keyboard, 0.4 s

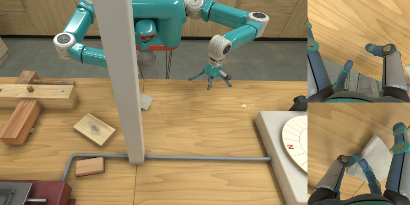R -125 764 710, -1 100 0, 92 1 -38, 0, tips 0 -4 123, 79 0 120, 0 9 122, -85 0 118. L 267 663 691, 1 100 0, -25 0 -97, 38, tips 0 26 123, 96 0 109, 0 -26 123, -95 0 110. Camera 1642, 0 76 65, 100 0 0

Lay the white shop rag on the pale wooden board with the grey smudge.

R> a2 r67 s23 k1 e1 l1 index -2 0 0
